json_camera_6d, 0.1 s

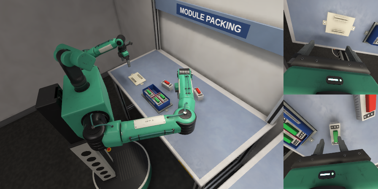R 294 15 1153, 14 68 72, 99 -9 -11, 46. L -138 -279 1402, 14 68 71, 52 56 -64, 110. Base. Camera 1844, -15 -68 -71
{"right": {"position": [0.294, 0.015, 1.153], "rotation": [0.010, -0.725, 0.688, 0.990, -0.087, -0.107], "gripper": 0.046}, "left": {"position": [-0.138, -0.279, 1.402], "rotation": [0.840, -0.465, 0.277, 0.523, 0.561, -0.642], "gripper": 0.110}, "base": [0.000, 0.000, 0.000]}

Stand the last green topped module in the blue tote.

{"right": {"position": [0.310, 0.019, 1.148], "rotation": [0.065, -0.728, 0.682, 0.987, -0.054, -0.151], "gripper": 0.046}, "left": {"position": [-0.138, -0.279, 1.403], "rotation": [0.841, -0.465, 0.278, 0.523, 0.562, -0.641], "gripper": 0.110}, "base": [0.000, 0.000, 0.000]}
